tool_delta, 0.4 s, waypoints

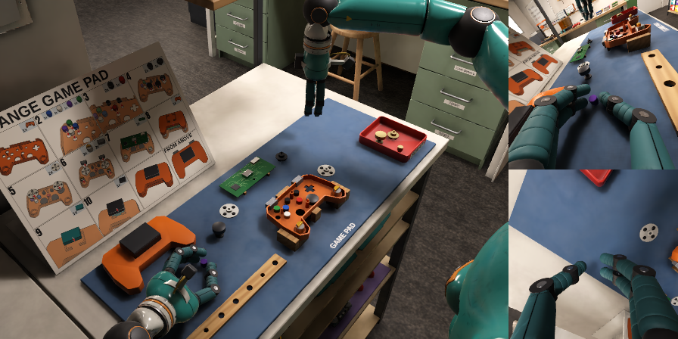R 134 618 933, 0 100 0, -2 0 -100, 19, tips 0 -19 146, 12 18 147, -12 17 147. L -96 692 532, 35 33 88, 77 43 -47, 13, tips 0 17 145, 12 -12 146, -12 -15 147. Base. Camera 720, 0 66 75, 100 0 0

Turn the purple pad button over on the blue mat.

R500500500500500500501t500500500i500500500m500500500 L503497498500500500502t500499500i500497501m500500500 B500500500
